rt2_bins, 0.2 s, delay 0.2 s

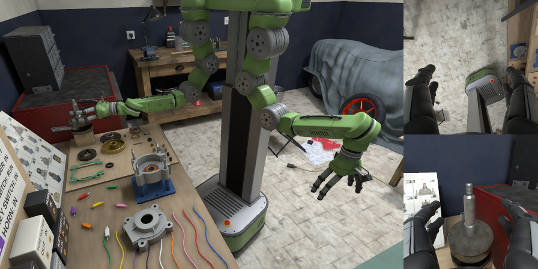R 615 -426 183, 80 -60 0, -60 -80 0, 112, tips 19 -64 147, 18 64 147, -18 64 147, -18 -63 147. L 114 572 48, 0 0 -100, 85 -53 0, 126, tips 18 74 147, 18 -74 147, -18 -74 147, -18 74 147. Base. Camera 864 680 645, -58 -62 -52, -73 69 -1

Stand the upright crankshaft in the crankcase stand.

0 128 129 128 128 128 111 75 128 135 128 128 121 128 128 121 128 128 135 128 128 128 128 128 128 128 0 128 128 128 128 128 128 128 128 128 128 128 128 128 128 128
